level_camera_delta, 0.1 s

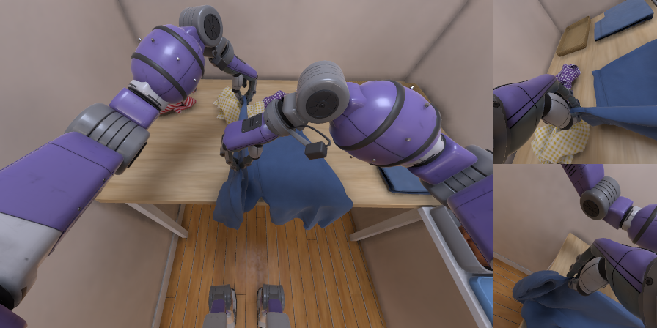R -16 342 220, -10 99 1, -99 -10 7, 0, tips 15 40 123, 23 52 125, 5 55 125, -10 43 55. L -11 356 470, -7 100 -4, -86 -9 -50, 0, tips 17 -44 122, 24 -57 126, 6 -53 124, -10 -43 56. Base. Head 0 57. Camera 1314, 0 84 54, 100 0 0

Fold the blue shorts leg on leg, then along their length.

R500500500t502520492i498490496m500490495r500500500 L500500500t500485493i497512495m499507496r500501501 B500500500 E500500
